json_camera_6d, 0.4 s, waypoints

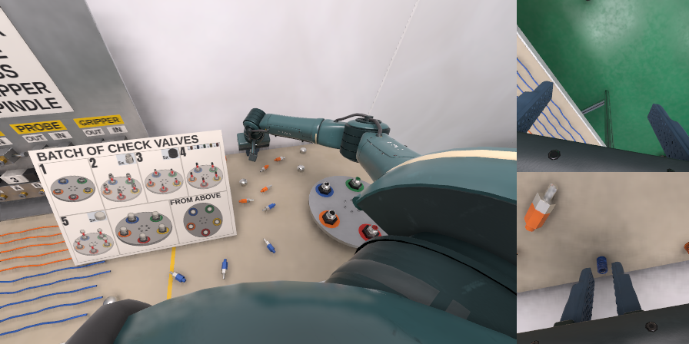R -26 -79 788, -8 35 93, -98 15 -15, 22. L -467 296 83, 0 71 70, -51 61 -61, 110. Base. Head -34 45. Camera 534, 0 -71 -70
{"right": {"position": [-0.026, -0.079, 0.788], "rotation": [0.195, 0.923, -0.332, -0.977, 0.154, -0.147], "gripper": 0.022}, "left": {"position": [-0.467, 0.296, 0.083], "rotation": [0.860, 0.358, -0.364, -0.511, 0.606, -0.610], "gripper": 0.110}, "base": [0.000, 0.000, 0.000], "head": [-0.599, 0.780]}

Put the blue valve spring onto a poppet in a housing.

{"right": {"position": [-0.027, -0.075, 0.805], "rotation": [0.192, 0.924, -0.331, -0.977, 0.148, -0.153], "gripper": 0.022}, "left": {"position": [-0.467, 0.296, 0.083], "rotation": [0.860, 0.359, -0.364, -0.511, 0.606, -0.610], "gripper": 0.110}, "base": [0.000, 0.000, 0.000], "head": [-0.598, 0.780]}
